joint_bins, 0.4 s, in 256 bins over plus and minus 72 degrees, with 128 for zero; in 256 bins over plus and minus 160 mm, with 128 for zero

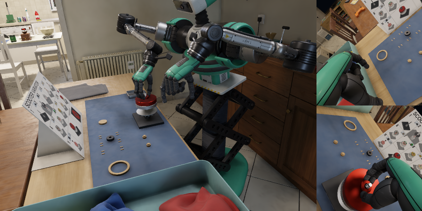R joints 123 34 -108 130 61 -68 90, 427 5 143, -1 3 -100, 96 26 0, 24, tips 16 27 124, 23 66 125, 7 66 125, -10 43 56, -22 42 51. L joints 108 88 -76 115 94 -72 8, 488 342 260, -1 0 -100, -94 34 1, 52, tips 15 0 125, 15 -91 125, 6 -44 74, -10 -40 66, -21 -39 60. Torso joints 177. Base. Camera 913 922 572, -47 -78 -43, -84 54 -6

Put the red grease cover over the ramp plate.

129 129 129 128 129 128 127 88 128 123 128 128 133 128 128 134 128 128 128 129 128 128 128 124 123 129 147 116 130 155 73 129 117 115 130 140 117 128 128 128 128 128 128 128 128 128 128 128 128 128
